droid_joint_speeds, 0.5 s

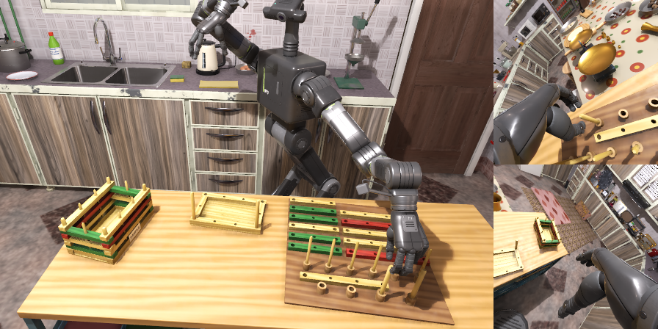R joints 129 8 -71 88 -89 109 -100, 365 49 503, 0 0 -100, 100 0 0, 96, tips 15 -12 123, 21 106 124, 4 106 125, -13 107 122, -28 104 102. L joints -13 61 64 70 34 -81 10, 202 836 153, 0 0 -100, -44 -90 0, 28, tips 15 -25 124, 24 -68 125, 7 -69 125, -10 -40 66, -21 -39 59. Torso joints 350. Base. Camera 804 1170 806, -39 -74 -54, -89 46 2

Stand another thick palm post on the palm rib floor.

[0.00, 0.00, 0.00, 0.00, 0.00, 0.00, 0.00, 0.00, 0.000, 0.000, 0.000, 0.000, 0.000, 0.000, 0.000, 0.000, 0.000, 0.000, 0.000, 0.000, 0.000, 0.000, 0.000, 0.01, -0.07, -0.05, -0.02, -0.02, 0.10, 0.00, 0.70, 0.000, 0.000, 0.000, 0.000, 0.000, 0.000, 0.000, 0.000, 0.000, 0.000, 0.000, 0.000, 0.000, 0.000, 0.000, 0.000, 0.000, 0.000, 0.000]
